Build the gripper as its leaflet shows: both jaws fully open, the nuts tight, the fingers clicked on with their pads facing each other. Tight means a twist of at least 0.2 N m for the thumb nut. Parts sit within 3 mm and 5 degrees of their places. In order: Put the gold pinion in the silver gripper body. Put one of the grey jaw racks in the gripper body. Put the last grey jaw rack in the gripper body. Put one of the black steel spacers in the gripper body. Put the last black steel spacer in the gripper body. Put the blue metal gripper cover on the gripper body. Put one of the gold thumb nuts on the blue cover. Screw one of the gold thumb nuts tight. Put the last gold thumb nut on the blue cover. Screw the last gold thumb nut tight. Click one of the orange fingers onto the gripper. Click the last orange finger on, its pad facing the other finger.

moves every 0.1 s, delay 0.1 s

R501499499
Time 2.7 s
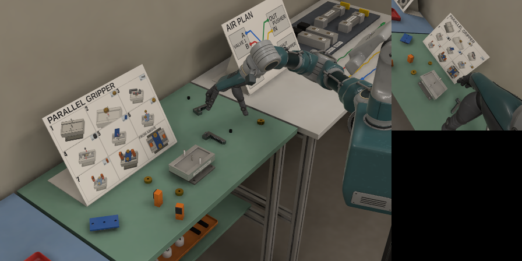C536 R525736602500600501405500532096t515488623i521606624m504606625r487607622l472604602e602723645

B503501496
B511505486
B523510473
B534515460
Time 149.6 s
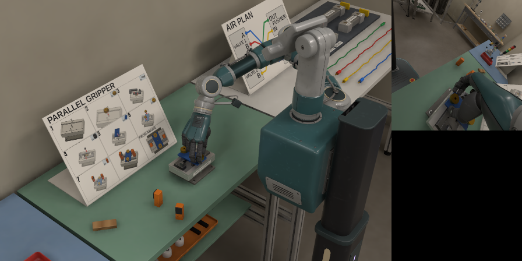C536 R504773591500600501471501404033t515523624i524571625m506571625r490540566l478539559e580702648

R500499498500446500500
R500500499500446500500e454506485
R500500499501446500500
R500500499501445500500e458497480
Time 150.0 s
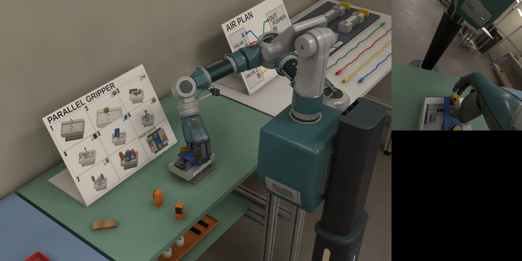C536 R504773591499600499548499412033t515523624i524571625m506571625r490540566l478539559e562706644

R500500499501445500500
R500500500502450500500e467496480
R500500500502460500500
R500500500502473500500
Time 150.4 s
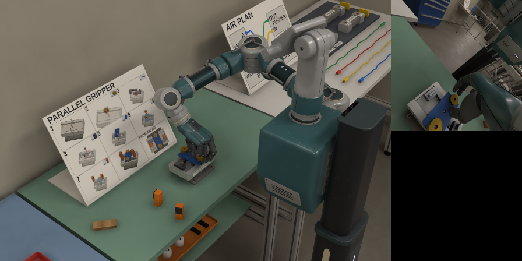C536 R504772591500600498595500469033t515523624i524571625m506571625r490540566l478539559e547706636

R501500499501487500500
R500500499
hold
R500500499
hold
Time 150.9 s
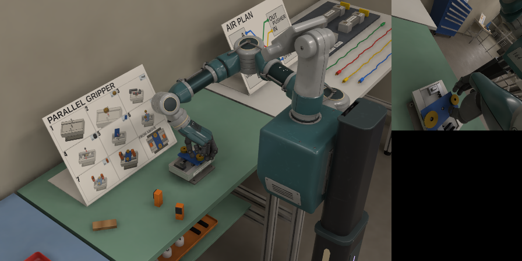C536 R504773592500600499599500486033t515523624i524571625m506571625r490540566l478539559e543705633

hold
R500500499t500501500i500499500m500499500
R500501499t500504500i500496500m500496500
Rm500496500
Rt500504500i500496500m500496500
Rt500503500i500496500m500496500
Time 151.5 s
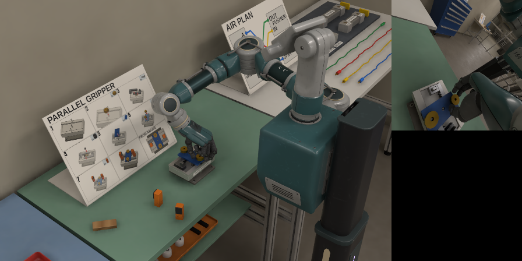C536 R504773592500600499599500486026t515526624i524567625m506567625r490540566l478539559e543705633

Rt500503500i500496500m500496500
Rt500498500i500496500m500495500
R500500498501502500500t500498500i500496500m500498500
R500500498500511500500i500495500m500501500
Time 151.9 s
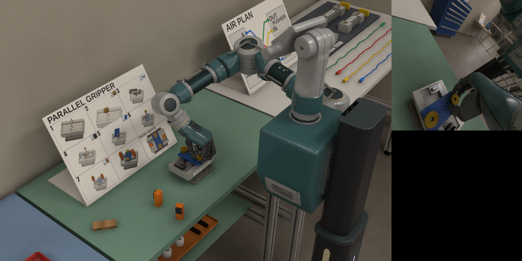C536 R504773592500600499599500486022t515526624i524563625m506563626r490540566l478539559e543705633

R500500499500523500500t500504499i499499499m500498499e510500507
R500500499500537501500t501513497i498495498m500493497r500500498l501501499
R500499498500548501500t502519495i498492497m500490496r500500497l501501497e529503518
R500499498499553500500t501514497i499492498m500491497
